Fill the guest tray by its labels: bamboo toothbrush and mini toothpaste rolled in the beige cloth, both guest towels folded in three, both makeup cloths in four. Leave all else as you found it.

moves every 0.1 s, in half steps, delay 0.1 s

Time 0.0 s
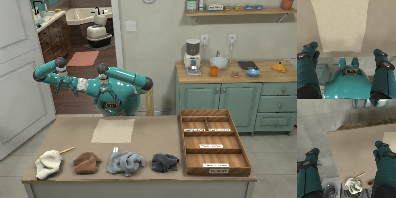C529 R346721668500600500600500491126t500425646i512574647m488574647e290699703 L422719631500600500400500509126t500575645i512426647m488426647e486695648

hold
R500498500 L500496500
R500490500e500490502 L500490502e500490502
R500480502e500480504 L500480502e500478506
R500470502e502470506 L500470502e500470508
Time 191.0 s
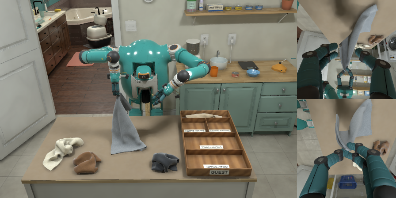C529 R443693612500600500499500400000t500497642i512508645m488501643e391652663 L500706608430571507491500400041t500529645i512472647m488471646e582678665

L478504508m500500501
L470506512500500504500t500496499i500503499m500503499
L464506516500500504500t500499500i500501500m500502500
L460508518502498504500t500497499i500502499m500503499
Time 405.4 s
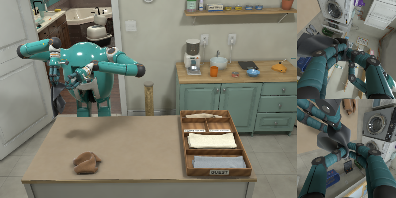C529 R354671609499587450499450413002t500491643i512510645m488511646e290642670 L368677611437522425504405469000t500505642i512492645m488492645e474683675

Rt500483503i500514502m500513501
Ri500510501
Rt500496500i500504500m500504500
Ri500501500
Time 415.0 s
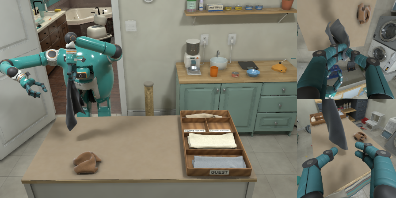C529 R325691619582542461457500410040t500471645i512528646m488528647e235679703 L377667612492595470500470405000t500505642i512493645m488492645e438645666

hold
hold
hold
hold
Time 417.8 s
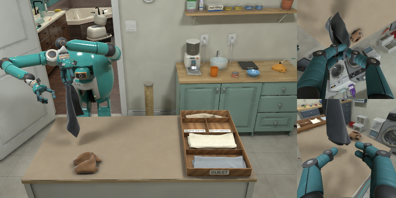C529 R333706625571534439435500424040t500471645i512528646m488528647e233677707 L374673608512593466582471451000t500505642i512493645m488492645e427642666

R510514506496508498500 L496508496496472502500
R512514506496508496500 L496506498494470502500e484492504
R512516506496510496500 L496504498494470504500e484484506
R512514508496510498500 L496504498496470504500
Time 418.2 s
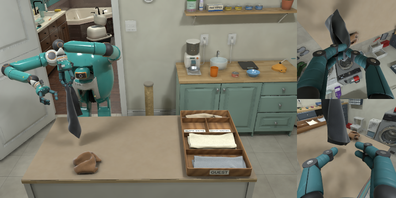C529 R336710627568531433430500429040t500471645i512528646m488528647e234692707 L374675607519592466592472474000t500505642i512493645m488492645e423641667

R514516508498510498500 L496508496496470502500
R514514506496510496500 L496506496494468502500
R514518508496510496500 L496506496494468502500
R514516508496510498500 L496504496496470502500
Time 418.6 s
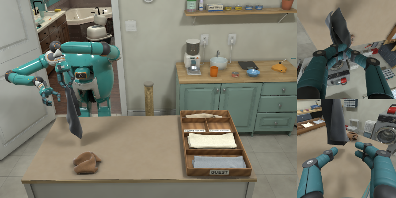C529 R339714628563527427425500434040t500471645i512528646m488528647e237705707 L373676606525591468596473498000t500505642i512493645m488492645e418641667

R514516508496508498500 L496504496496470504500
R512516508498508496500e518542502 L498506496494470504500
R512514508498510496500 L498506498494472502500
R512512508496508498500 L496504498496474502500
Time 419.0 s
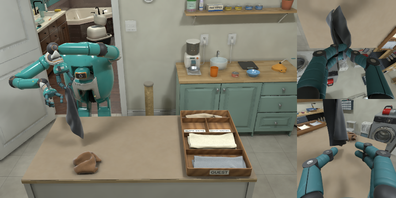C529 R341717630558525423420500440040t500471645i512528646m488528647e241715708 L372678606530591471595476521000t500505642i512493644m488492645e413642667

R512510506496508498500 L496502496496476502500
R510512506498508498500 L498504496496480502500
R510510506498506498500 L498506498496482500500
R510508504498504498500 L498504498498484500500
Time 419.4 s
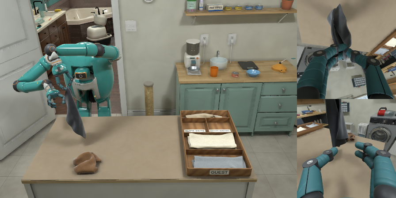C529 R344719631554522419417500444040t500471645i512528646m488528647e246724709 L372679605533591474590478537000t500505642i512493644m488492645e408643667

R508506504498504498500 L498502498498486502500
R504504502 L498502500498490502500
R502502502500502500500 L500500500498494500500
hold
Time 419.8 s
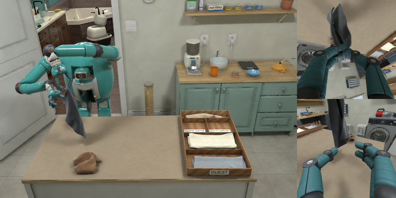C529 R345720631553521418416500446040t500471645i512528646m488528647e248727709 L372679605534591475587479544000t500505642i512493644m488492645e406644668

L500500500
hold
hold
hold
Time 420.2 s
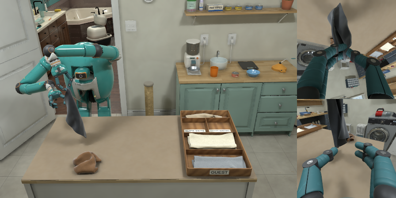C529 R345720632553521418416500446040t500471645i512528646m488528647e248727709 L372679605535590475587479544000t500505642i512493644m488492645e406644668

hold
hold
hold
hold
hold
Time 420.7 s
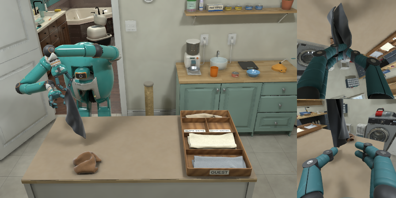C529 R345720632553521418416500446040t500471645i512528646m488528647e248727709 L372679605535590475587479544000t500505642i512493644m488492645e406644668

hold
hold
hold
hold
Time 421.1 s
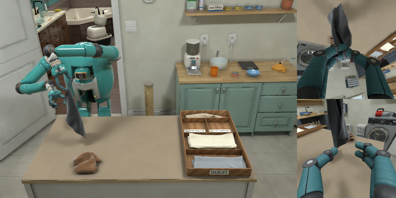C529 R345720632553521418416500446040t500471645i512528646m488528647e248727709 L372679605535590475587479544000t500505642i512493644m488492645e406644668

hold
hold
hold
hold
hold
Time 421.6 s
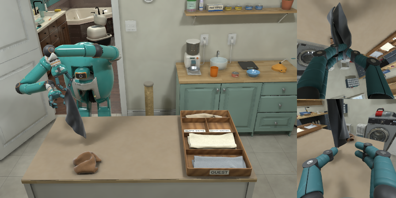C529 R345720632553521418416500446040t500471645i512528646m488528647e248727709 L372679605535590475587479544000t500505642i512493644m488492645e406644668

hold
hold
hold
hold
R516500492500506500500t500501500i500499500m500499500
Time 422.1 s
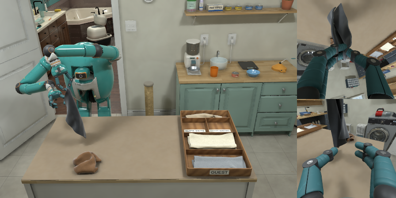C529 R345720632553521418416500446040t500471645i512528646m488528647e248727709 L372679605535590475587479544000t500505642i512493644m488492645e406644668

R532500484500514500500t500505499i500496499m500496499
R546500477502520500500t500502500i500499500m500499500e577542455
R552498473502522500500t500508498i500494499m500494499
R550498471502522502500t500502501i500498501m500498501
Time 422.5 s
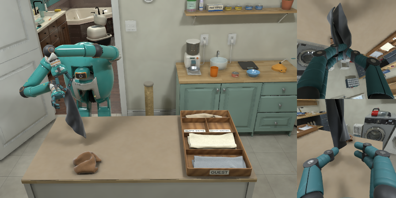C529 R352720627543521412410501456035t500474645i512526646m488526646e264736701 L372679605535590475587479544000t500505642i512493644m488492645e406644668

R544502471502524502500t500504500i500497500m500497500
R534500474500520500500t500509498i500493498m500493498
R524500478500516500500t500502500i500498500m500498500
R514502478500514500500t500498501i500501501m500501501e538500482
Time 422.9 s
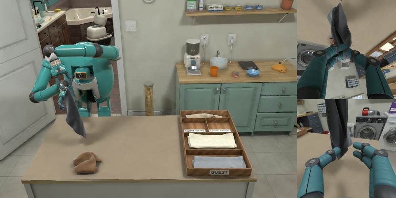C529 R360720622530522407405500469026t500479645i512522646m488522646e278740695 L372679605535590475587479544000t500505642i512493644m488492645e406644668

R508502476500512500500i500503501m500503501e528498484
R506504478500510500500e524500490
R504506480500510500500
R504506480500508500500
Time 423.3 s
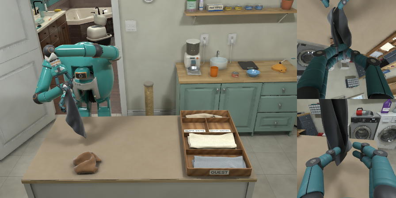C529 R362721616520522405402500479028t500477645i512522646m488522646e287740692 L372679605535590475587479544000t500505642i512493644m488492645e406644668

R502508482500508500500
R502504486500506500500
R502502488500504500500
R500502494
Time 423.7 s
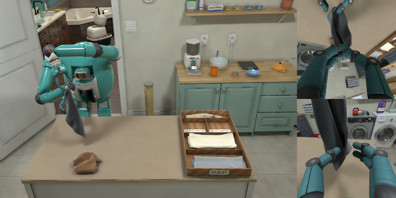C529 R362722613516522404401500484028t500477646i512522646m488522646e289741691 L372679605535590475587479544000t500505642i512493644m488492645e406644668

hold
hold
R500500500
hold
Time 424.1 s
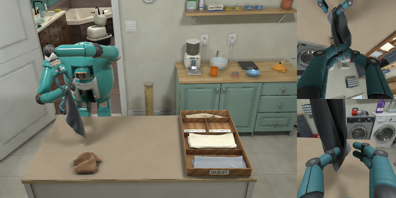C529 R362722612515522404401500485028t500477646i512522646m488522646e290741691 L372679605535590475587479544000t500505642i512493644m488492645e406644668

hold
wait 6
Rt500503500i500497500m500497500
Rt500505499
Rt500502500
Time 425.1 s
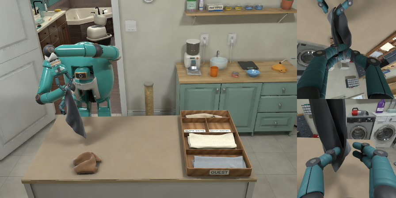C529 R362722612515522404401500485025t500479645i512521646m488521646e290741691 L372679605535590475587479544000t500505642i512493644m488492645e406644668

Rt500505498i500497499m500497499
Rt500510497i500493498m500492498
Rt500501500i500499500m500499500
Rt500505499i500495499m500495499
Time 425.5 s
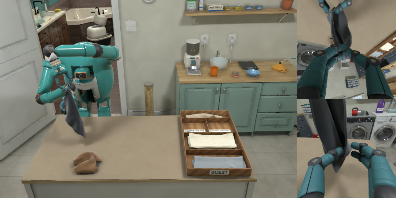C529 R362722612515522404401500485012t500486643i512516645m488515645e290741691 L372679605535590475587479544000t500505642i512493644m488492645e406644668

Rt500496502i500500501m500501501
Rt500502500i500499500m500499500
Rt500500501i500500501m500500501
Rt500503499i500498500m500498500
Rt500510496i500492498m500492498
Rt500500501i500500501m500499500
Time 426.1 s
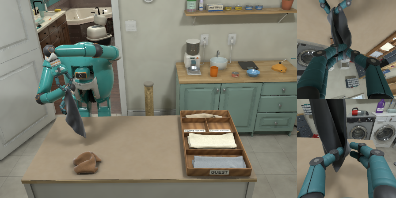C529 R362722612515522404401500485011t500487644i512515646m488515646e290741691 L372679605535590475587479544000t500505642i512493644m488492645e406644668

Rt500505499i500496499m500496499
Rt500506498i500495498m500495498
Rt500514493i500488495m500489496
Rt500515493i500488495m500488495
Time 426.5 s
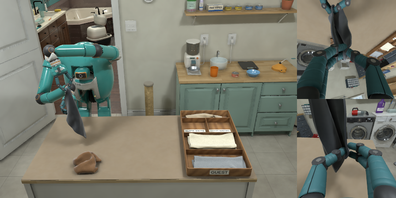C529 R362722612515522404401500485000t500493642i512509644m488509644e290741691 L372679605535590475587479544000t500505642i512493644m488492645e406644668

Rt500515492i500487495m500487495
Rt500515492
Rt500515491i500487494m500487494
Rt500516491i500487494m500487494
hold
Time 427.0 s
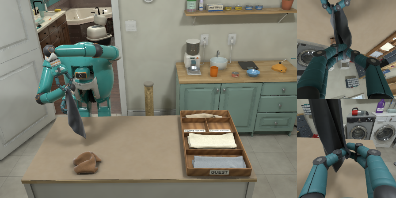C529 R362722612515522404401500485000t500495642i512507644m488507644e290741691 L372679605535590475587479544000t500505642i512493644m488492645e406644668

hold
hold
hold
R496500500502498500500 L500500502502506500500
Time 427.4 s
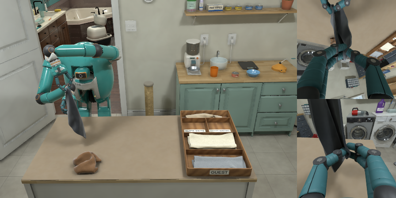C529 R362722612515522404401500485000t500495642i512507644m488507644e290741691 L372679605535590475587479544000t500505642i512493644m488492645e406644668

R492498500504494502500 L500502504502512500500
R488498500506492502500 L498504506504516500500
R484498500508490502500 L498504506504520498500
R482498500508488504500 L498504506504522498500
